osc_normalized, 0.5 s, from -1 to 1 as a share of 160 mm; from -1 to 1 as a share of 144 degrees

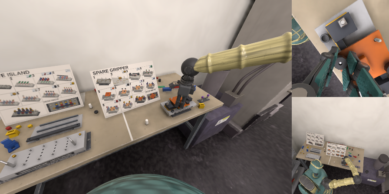R 582 -205 94, 0 0 -100, 92 -40 0, 20. Base. Camera 136 0 502, 78 1 -63, 1 -100 0

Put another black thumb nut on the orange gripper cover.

[-0.006, 0.000, -0.007, 0.000, 0.001, -0.114, 0.99, 0.000, 0.000, 0.000]
